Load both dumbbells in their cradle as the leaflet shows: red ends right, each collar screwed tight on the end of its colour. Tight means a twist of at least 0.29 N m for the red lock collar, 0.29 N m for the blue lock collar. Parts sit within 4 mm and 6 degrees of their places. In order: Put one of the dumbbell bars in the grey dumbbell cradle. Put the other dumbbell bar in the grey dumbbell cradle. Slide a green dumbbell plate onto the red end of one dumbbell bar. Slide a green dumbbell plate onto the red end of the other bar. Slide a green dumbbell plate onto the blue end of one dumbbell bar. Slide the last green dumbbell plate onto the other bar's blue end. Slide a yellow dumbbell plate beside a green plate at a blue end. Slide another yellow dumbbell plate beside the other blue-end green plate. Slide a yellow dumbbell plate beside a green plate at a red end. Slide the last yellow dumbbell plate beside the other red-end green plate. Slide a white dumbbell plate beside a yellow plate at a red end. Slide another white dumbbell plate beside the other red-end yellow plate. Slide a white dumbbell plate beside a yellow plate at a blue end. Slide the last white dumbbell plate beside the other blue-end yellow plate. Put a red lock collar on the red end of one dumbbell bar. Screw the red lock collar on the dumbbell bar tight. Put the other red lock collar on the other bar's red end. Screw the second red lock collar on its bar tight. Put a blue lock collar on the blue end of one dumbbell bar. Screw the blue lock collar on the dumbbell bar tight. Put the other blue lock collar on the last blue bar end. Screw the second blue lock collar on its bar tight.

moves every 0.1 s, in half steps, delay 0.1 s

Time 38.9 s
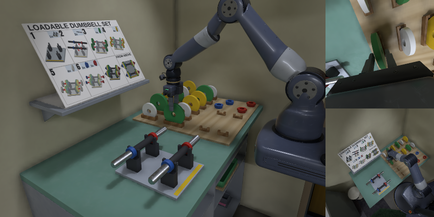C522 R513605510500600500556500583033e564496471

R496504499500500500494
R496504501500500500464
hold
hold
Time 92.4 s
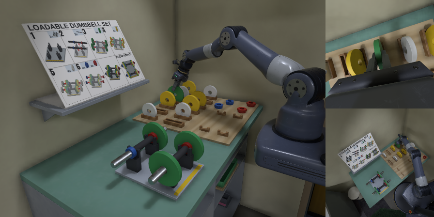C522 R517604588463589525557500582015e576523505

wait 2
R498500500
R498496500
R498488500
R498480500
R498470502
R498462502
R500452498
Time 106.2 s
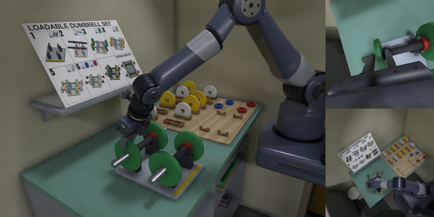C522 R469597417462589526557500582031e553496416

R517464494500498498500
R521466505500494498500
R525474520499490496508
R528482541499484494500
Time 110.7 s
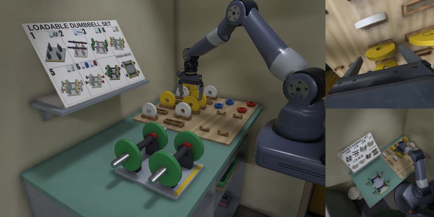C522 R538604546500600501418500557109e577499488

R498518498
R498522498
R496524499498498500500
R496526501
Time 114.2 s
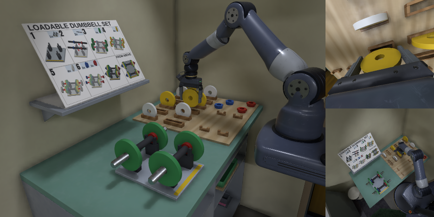C522 R538608545500600500417500556101e576501489

R498430490
R496428485
R494436475502500500500
R488444462504500503500
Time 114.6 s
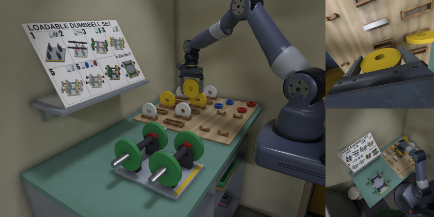C522 R538592542500600500417500556101e579494484

R478456446503500505500
R469466435503500507500
R463478424505500507500
R460484417505502507500
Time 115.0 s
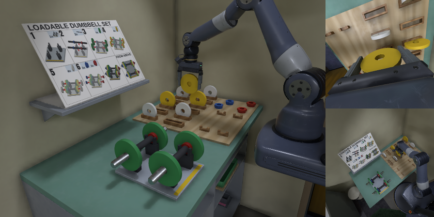C522 R534584532496600502417496556101e582485474

R458488413505502507500
R459490409507500509500
R457488409507500509500
R457488409505500509500
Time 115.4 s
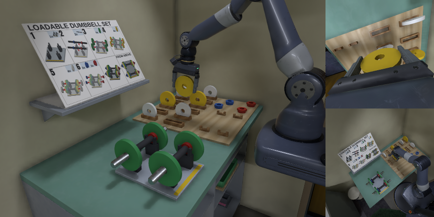C522 R525581510489599508418487556101e583479462

R455490410505500507500
R453492410503500507500
R451492408503500505500
R449494407502500502500
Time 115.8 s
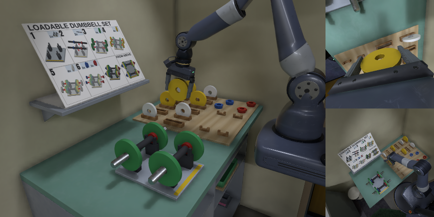C522 R516579491484598511419480556101e583476452

R447494409
R447494411
R447496409
R445498407
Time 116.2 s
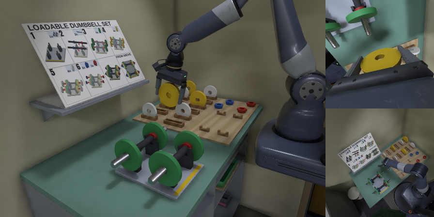C522 R505578471483598512420479556101e580476444

R443498407
R441498408
R441498410
R440498412
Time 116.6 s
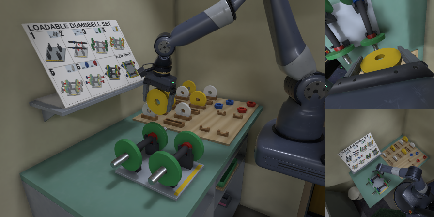C522 R493578451483598512420480556101e573479437

R438500412
R440502416
R440500416
R438498416
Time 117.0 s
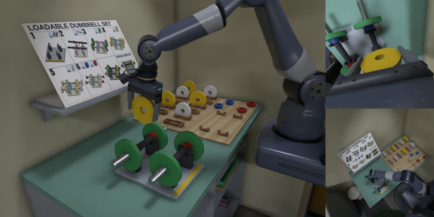C522 R481578432484598512419480556101e564484429

R438500416
R439504418
R441510422
R446516429
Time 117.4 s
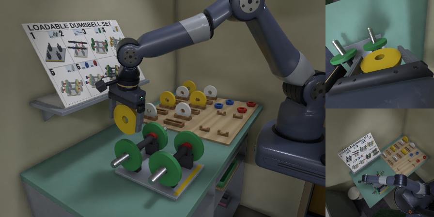C522 R469579414484598512419480556101e554493421

R449526436
R454534443
R457544449
R462548458
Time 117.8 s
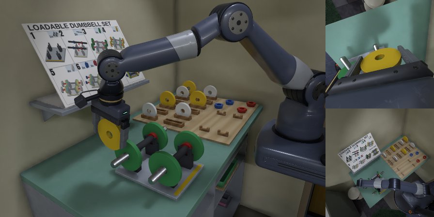C522 R459586401484598512419480556101e545506414

R469552465
R476552472
R482554483
R487554490
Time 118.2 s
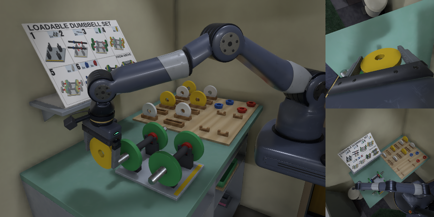C522 R453597394483598512419480556101e539518409

R493554495
R498550500
R499540504
R501530506
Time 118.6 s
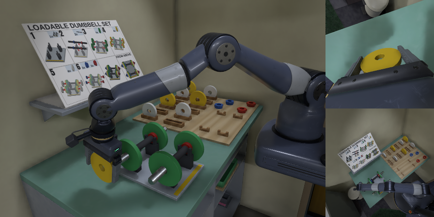C522 R453609393483598512419480556101e537524408

R503520509
R506510513
R504502513
R502500510
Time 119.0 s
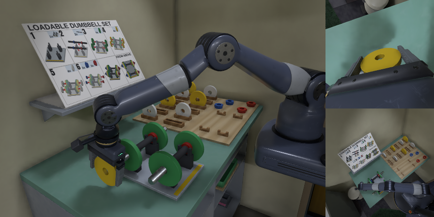C522 R455613396483598512419479556101e537524409

R501500506
R499498504
hold
hold
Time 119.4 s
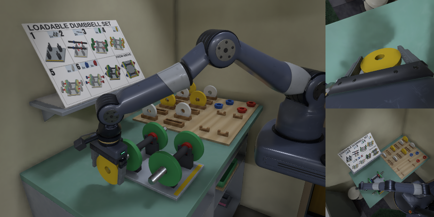C522 R456613397483598512419480556101e537522410

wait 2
R496498501
R497496504500500502500
R499494504
R499494506500498500500
R501498506
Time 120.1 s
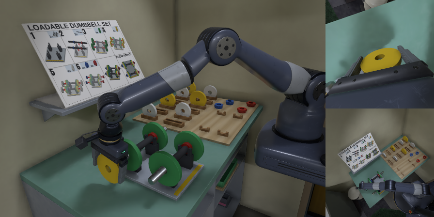C522 R456612398482598511420479556101e538520410

R501500506
R501498506
R503498509
R504500511
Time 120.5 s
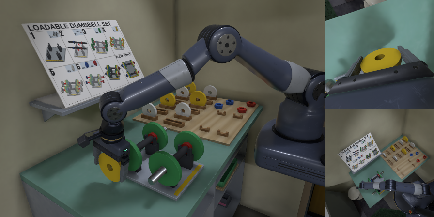C522 R457612400482598511419479555101e538519411

R503500509
R503500509
R501498508
R501498506
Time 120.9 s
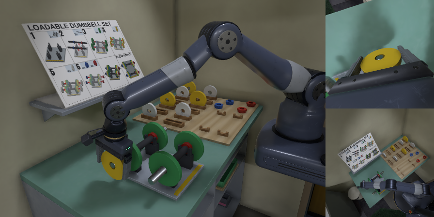C522 R459612402482598511419479555101e539517412

R501500506
R503500509
R503498509
R503498509
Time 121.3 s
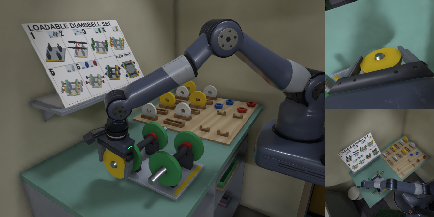C522 R460612404482598511419479555101e540515413

R501498508
R501498508
R503500509
R503500509
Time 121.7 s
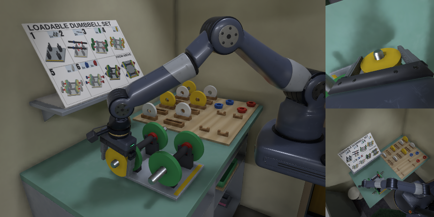C522 R461612406482598511419479555101e540514414

R501498508
R503500509
R503500509
R503498509
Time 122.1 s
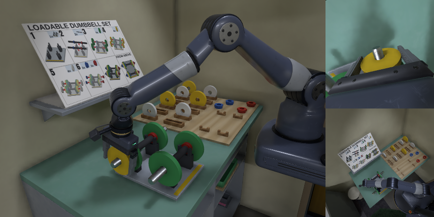C522 R463612408482598511419479555101e541512415

R501498508
R501498508
R501498508
R503500509
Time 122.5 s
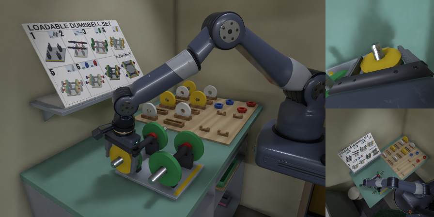C522 R464612410482598511419479555101e541511416

R503500509
R503500509
R501498508
R501498508
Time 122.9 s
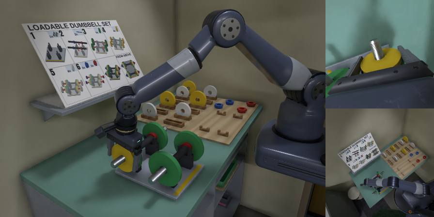C522 R466612412482598511419479555101e542510417

R501498506
R501500506
hold
R498498500
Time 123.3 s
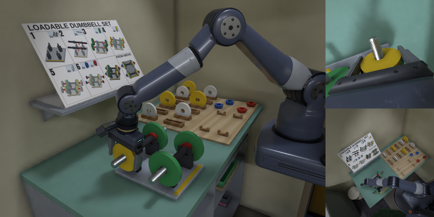C522 R466612412482598511419479555101e543509418

hold
hold
hold
hold
hold
R498500500
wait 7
R496504499500500500514
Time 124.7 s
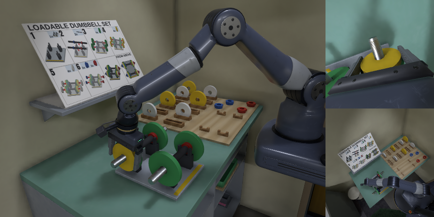C522 R466612412482598511419479555101e542509418

hold
hold
hold
hold
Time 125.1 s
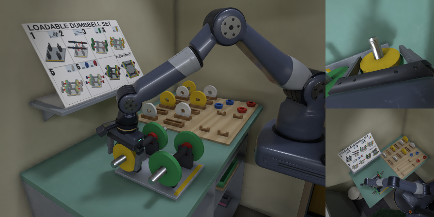C522 R466612412482598511419479555110e542509418

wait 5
R498504500
hold
R496504499
hold
hold
R496502499
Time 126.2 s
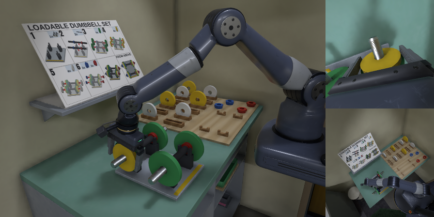C522 R466612412482598511419479555110e542509418

R496498499
R498490498
R499484496
R501474494
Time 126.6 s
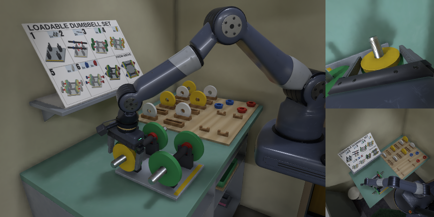C522 R467610412482598511419479555110e543508418

R501464492
R505452491
R507444491
R511438496
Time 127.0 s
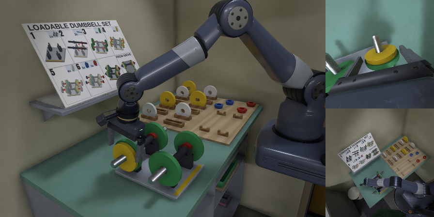C522 R468600411482598511419479555110e546503418

R514440504500500498500
R519450519
R525460536499500496500
R532476555497500495500
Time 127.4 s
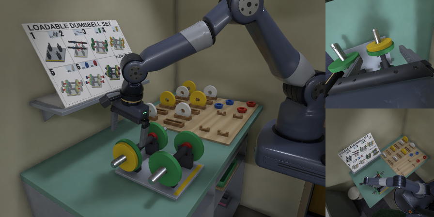C522 R473588413483598511419479555110e553495419

R538490572497500495500
R542498585497500493500
R543502589497500493500
R545502594497500493500
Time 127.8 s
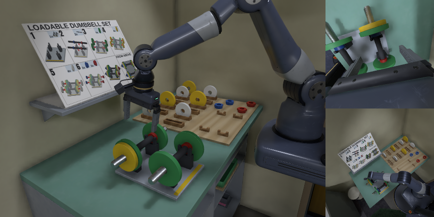C522 R482585430486599508418484556110e559488427

R546502596499500494500
R544502596499500494500
R544504596497500493500
R544504596497500493500
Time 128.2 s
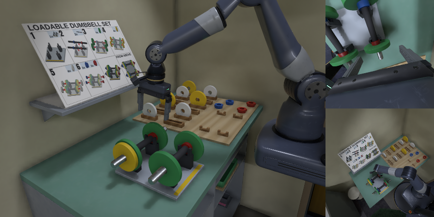C522 R491585448489599506418488556110e565484437

R545504594497502493500
R545502592499502494500
R547502592499500494500
R545502594497500493500
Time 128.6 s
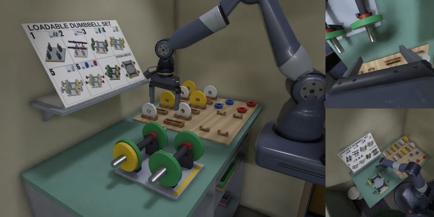C522 R503585471494600504418493556110e570482446

R544502596497500493500
R545502594499500494500
R547504594499500494500
R545506590
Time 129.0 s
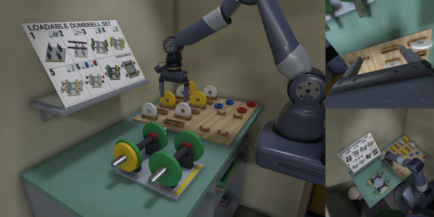C522 R514584492498600501417498556110e573482455

R543506589498500498500
R543506589500500498500
R543508589
R541508589
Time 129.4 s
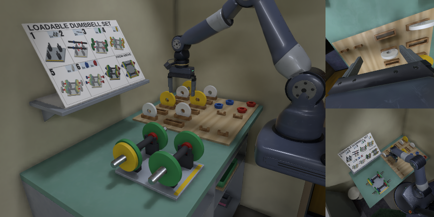C522 R524585511500600500417500556110e576483464

R539508591
R539508589
R542510587
R542508587
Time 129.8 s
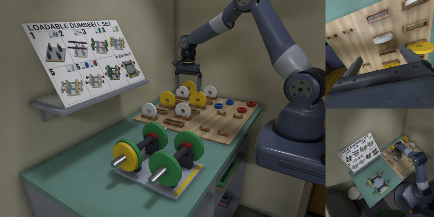C522 R534586531500600500417500556110e579487474

R541508589
R541508589
R540510587
R535514576
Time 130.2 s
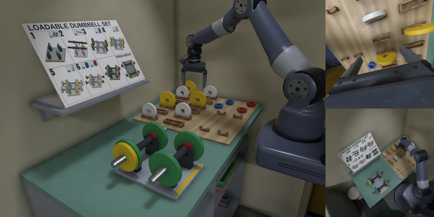C522 R544588550500600500417500556110e582493484

R529520563
R521528548
R515536535
R507542519
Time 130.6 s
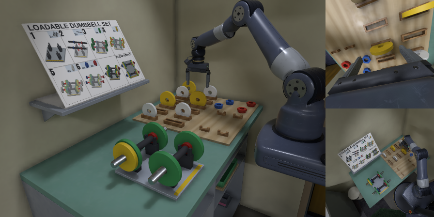C522 R550591562500600500417500556110e584500493

R501546508
R496542501
R496534499
R496524499
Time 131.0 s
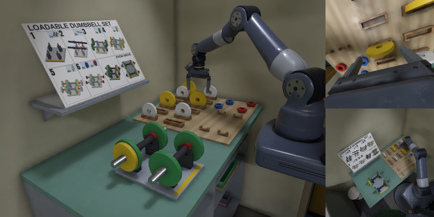C522 R551601564500600501417500556110e583504497

R496518499
hold
hold
hold
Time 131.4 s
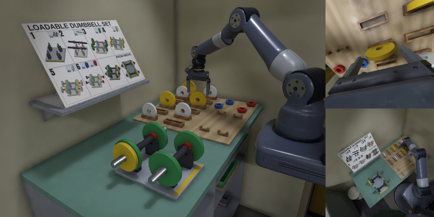C522 R551603564500600501417500556110e583506498

hold
hold
R498502500
hold
R498502502
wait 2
R498506500
R498510500
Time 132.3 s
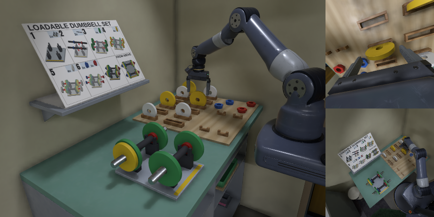C522 R551603565500600501417500556110e583506498

R498516500
R496522499
R496526499498500498500
R496526501
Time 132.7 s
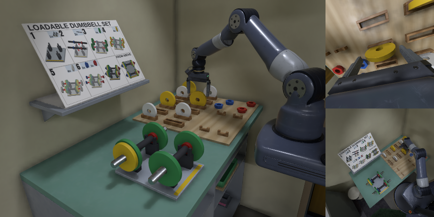C522 R551606565500600501417500556110e583507499

R496528501
R498528500
R498526500
R498526500
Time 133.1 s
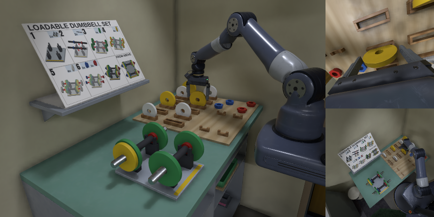C522 R551611565501600500417501556110e582510500

R496524499
R496520499
R498516500
R498512500
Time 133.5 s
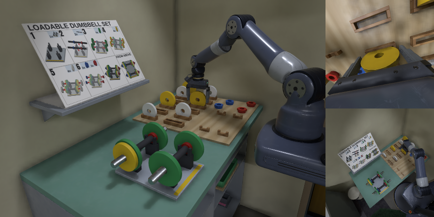C522 R551616565501600500417501556110e581513502

hold
hold
R498502500500500500460
R498502500500500500460
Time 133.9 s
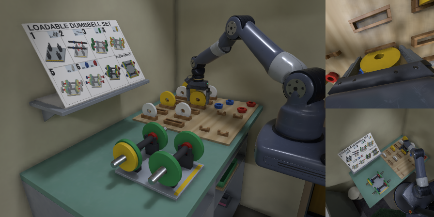C522 R551617565501600500417501556110e581513502

R498504500500500500460
R496504499500500500460
R496504499500500500490
R496504499500500500490
R496504499500500500490
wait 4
R496502499
R496498499
R496490499
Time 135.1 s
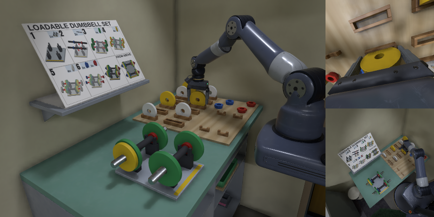C522 R551617565501600500417501556102e581513502

R496482501
R498472502
R498466500
R501456494
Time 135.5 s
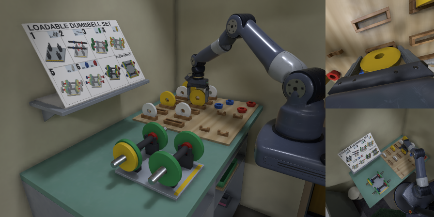C522 R551613564500600500417501556102e581512501

R502452488
R505448482
R508448475
R509444467
